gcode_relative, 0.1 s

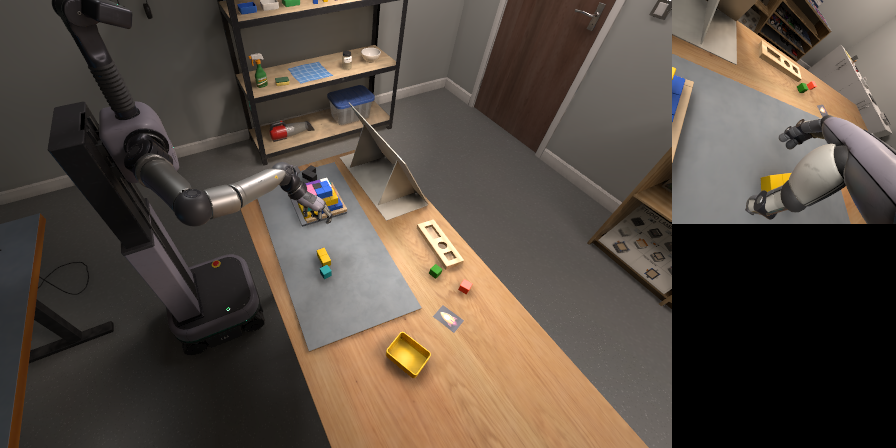R 497 -362 950, 0 0 -100, 73 -68 0, 67, tips 12 -1 105, 20 79 105, 6 79 105, -8 34 55. Base. Camera 248 -1102 1820, 26 60 -76, 91 -41 -1

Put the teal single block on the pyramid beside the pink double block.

G91 G1 X-4.7 Y-19.8 Z-5.3 A0.3 B0.0 C7.1 S66.9
